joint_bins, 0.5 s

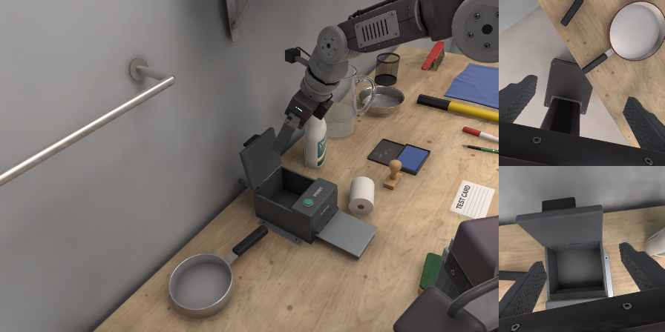R joints 54 50 67 11 38 -23, 439 -649 227, 35 -28 -89, -62 -78 0, 93. L joints -31 25 61 0 94 31, 407 -19 420, 0 0 -100, 0 -100 0, 110. Torso joints 822. Camera 547 62 740, -1 -77 -64, -99 10 -11

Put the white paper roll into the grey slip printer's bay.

147 127 143 128 150 81 222 128 128 128 128 128 128 255 128
